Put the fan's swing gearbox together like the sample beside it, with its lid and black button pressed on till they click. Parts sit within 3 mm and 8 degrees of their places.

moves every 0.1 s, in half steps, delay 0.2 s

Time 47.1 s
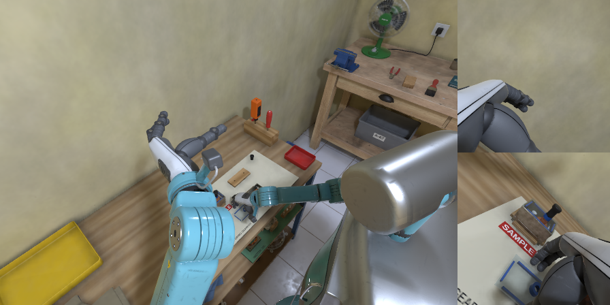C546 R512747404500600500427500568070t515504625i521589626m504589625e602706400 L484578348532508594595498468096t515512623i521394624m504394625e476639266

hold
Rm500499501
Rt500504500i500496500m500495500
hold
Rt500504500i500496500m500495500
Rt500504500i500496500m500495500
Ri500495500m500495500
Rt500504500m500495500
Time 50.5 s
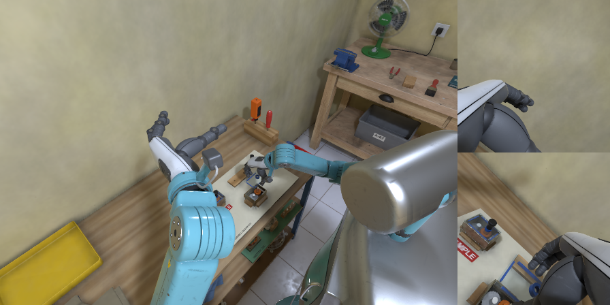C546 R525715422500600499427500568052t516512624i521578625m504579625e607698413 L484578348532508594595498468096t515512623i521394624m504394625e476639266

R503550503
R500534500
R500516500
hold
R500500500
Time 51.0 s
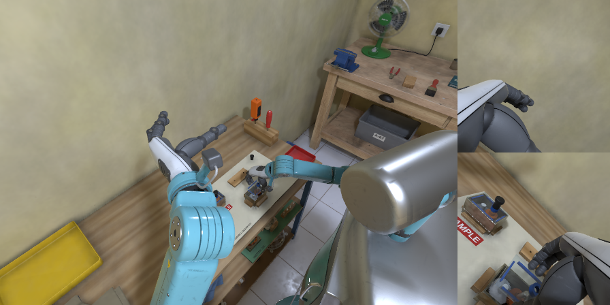C546 R527730424500600500427500568052t516512624i521578625m504579625e615701409 L484578348532508594595498468096t515512623i521394624m504394625e476639266

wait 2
R501502498503500499500
R499504497504500495500
R499506497505500494500
R498506499
R498508499
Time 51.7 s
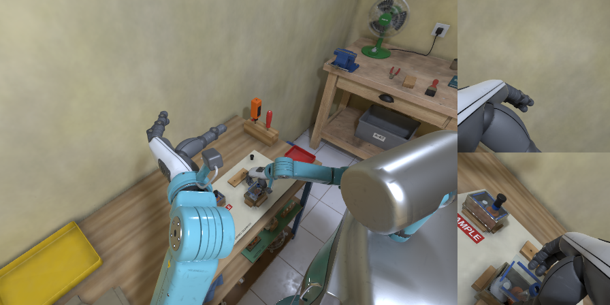C546 R527730424502600502427500568052t516512624i521578625m504579625e615701409 L484578348532508594595498468096t515512623i521394624m504394625e476639266

R498510499
R500510500
R500510500
R500510500
R501510498
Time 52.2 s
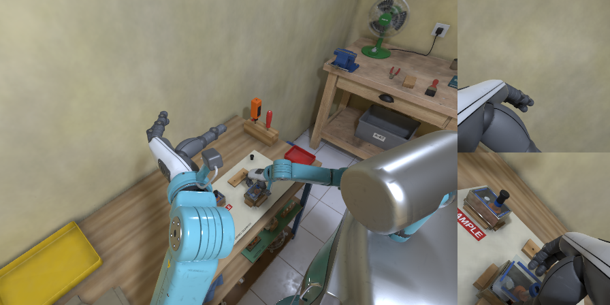C546 R527733424503600503427500568052t516512624i521578625m504579625e615701408 L484578348532508594595498468096t515512623i521394624m504394625e476639266

R500510500
R500510500
R500510500
R500510500
R502510501
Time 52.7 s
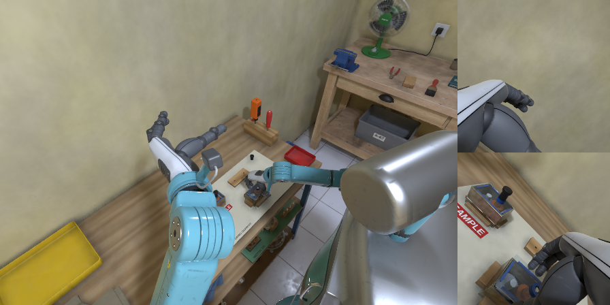C546 R526735424503600503427500568052t516512624i521578625m504579625e615702408 L484578348532508594595498468096t515512623i521394624m504394625e476639266

R502510501
R500508500
hold
R500502500
hold
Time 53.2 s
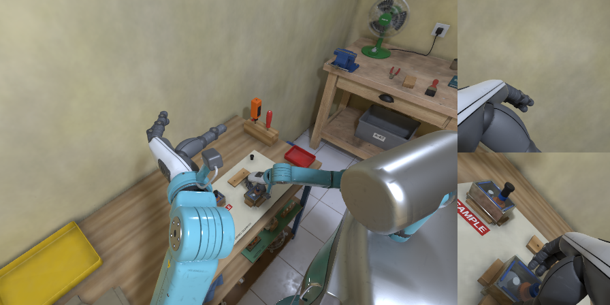C546 R527738424502600503427500568051t516512624i521578625m504579625e616702407 L484578348532508594595498468096t515512623i521394624m504394625e476639266

hold
Rt500506500i500497500m500498500
R500500500t500501500i500500501m500500501
Rt500499500i500501500m500501500
R500498500t500498500i500501500m500502500
R500494500497500501500t500498500i500502499m500502499
R500490500496500500500t500497500i500503500m500503500
R499488502496500500500t500504500i500497500m500497500
R499488502494500499500t500510500i500491500m500490500
R501490503494502499500t500513500i500488500m500488500
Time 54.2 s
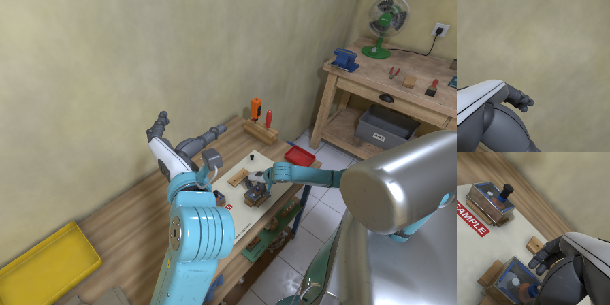C546 R527736424502600501427501568058t516509624i521581625m504582625e616702407 L484578348532508594595498468096t515512623i521394624m504394625e476639266

R503492503t499512500i500490500m500493500
Rt499505500i500496500m500495500
Rt500503500i500497500
Rt500500499i500499500m500499500
R501504498t501505499i500496500m500499500
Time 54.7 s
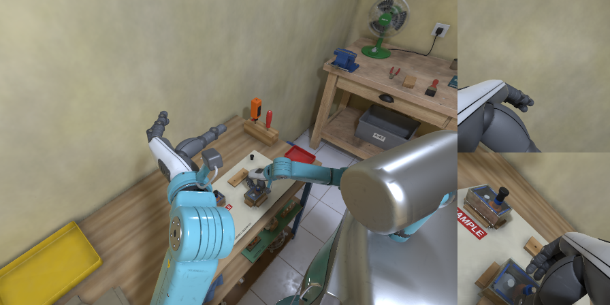C546 R527734424503600498428504569033t515522625i521569625m504571625e615701408 L484578348532508594595498468096t515512623i521394624m504394625e476639266

Rt500502500i500499500
R500508500t500502500e504496506
R500510500t500505499i500497499m500497499e503496503
R500510500t500501500i500501500m500499500
R500514500t500499501i500502501m500501501
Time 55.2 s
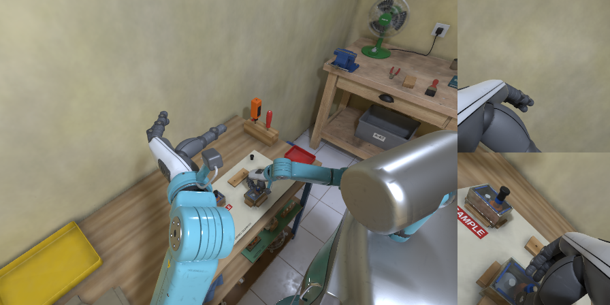C546 R527735424503600498428504569027t515525624i521566625m504568625e615701409 L484578348532508594595498468096t515512623i521394624m504394625e476639266

R503518499i500504501m500502501
R503520499
R503524499i500505501
R499502502500500500500t500498500i500506501m500503501
R502502501499500497500t500497500
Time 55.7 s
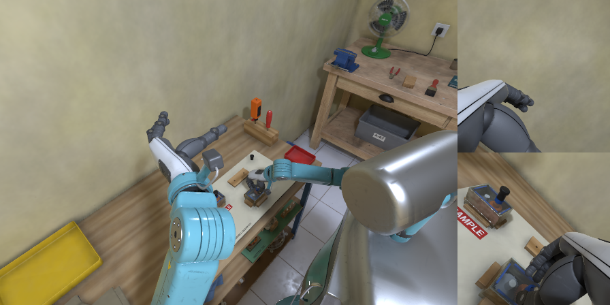C546 R527735424501600498428502569023t515527624i521565625m504566625e616701409 L484578347532508594595498468096t515512623i521394624m504394625e476639266

Rt500498500i500506501m500503501
hold
R500504500500500500500t500501500
Ri499503501
R500502500
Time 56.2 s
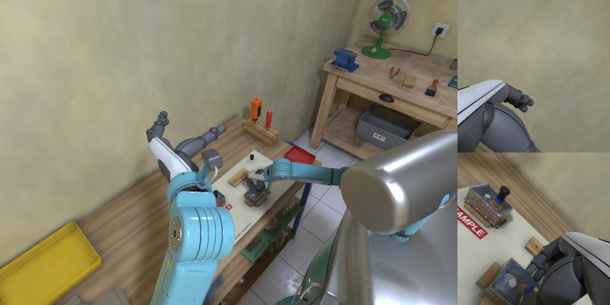C546 R527735424502600498427503569029t515525624i521569625m504569625e616701409 L484578347532508594595498468096t515512623i521394624m504394625e476639266

R503494499499500497500i500502501
R502482501t500499500i500504501m501502500
R502464510497508503500t500496500i500504500m500503500
R504452520491518509500i500502499
R508464541486532516500i500500499
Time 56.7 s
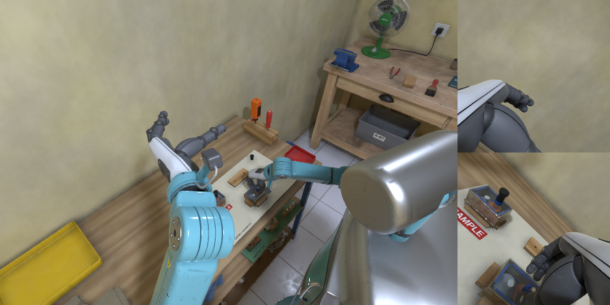C546 R527733424502600497428504569031t515525624i521572626m504570626e615701409 L484578348532508594595498468096t515512623i521394624m504394625e476639266

R512488565484544521500
R515508579485548524500t500499500
R516520582488550526500
R516524580491550529500
R517526578493550530500
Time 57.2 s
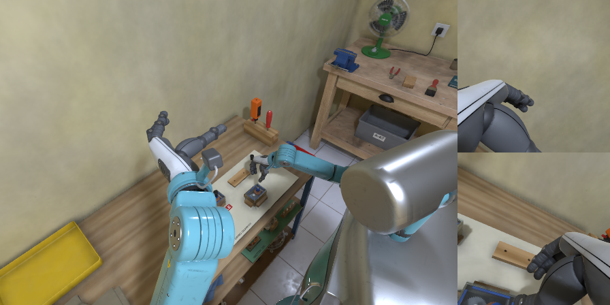C546 R529727436485598488451503587036t515522624i521573625m504572626e617701408 L484578348532508594595498468096t515512623i521394624m504394625e476639266

R517526578496550529500
R515526577499552530500
R514526575502552529500e483520464
R513528572504550530500e474518466
R510524566505544527500e468516468
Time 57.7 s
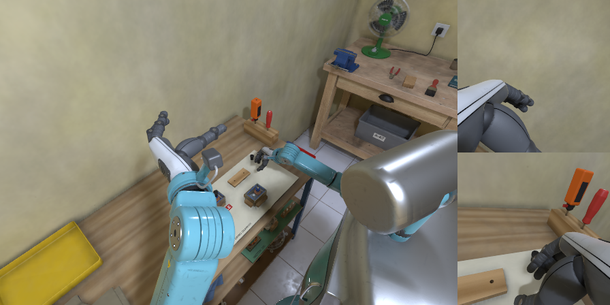C546 R532734460453588498499502600036t515521624i521573625m504572626e618706400 L484578348532508594595498468096t515512623i521394624m504394625e476639266

R509520552508538521500e466512474
R505512537507528514500e472508481
R502508525507518510500
R501504513504510506500
hold
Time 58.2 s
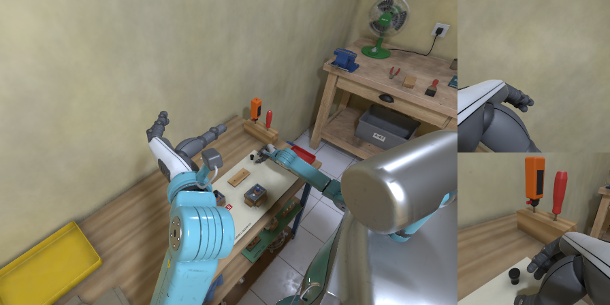C546 R534739475439577519531501595036t515521624i521573625m504572626e611709393 L484578348532508594595498468096t515512623i521394624m504394625e476639266

hold
R492500507
R486500516
R477504527
R471510531502500501500
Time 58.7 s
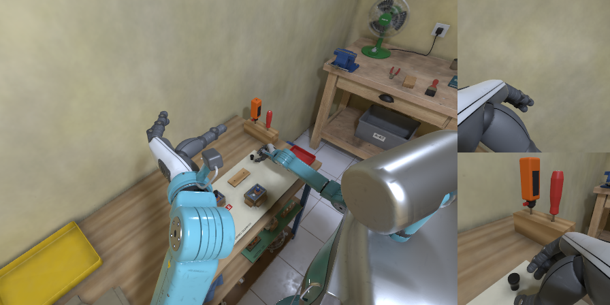C546 R533739477438576522534501594036t515521624i521573625m504572626e608710392 L484578348532508594595498468096t515512623i521394624m504394625e476639266

R474518523
R483524512t500503500i500497500m500496499
R491522505t500502500i500499500m500498499
R495514502t500506499i500497499m500497499
R497508501t500499500i501500500m500501500
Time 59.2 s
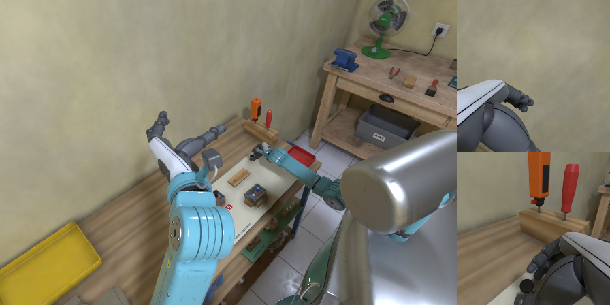C546 R528743482438575522534500594035t515522624i521572625m504572626e601708396 L484578348532508594595498468096t515512623i521394624m504394625e476639266

Rt500503499i500498500m500499500
Rt500500501i500500501
Rt500501500m500500501
Rt500505499i500497499m500499500
Rt500504500i500495500m500496500
Ri500495500m500495500
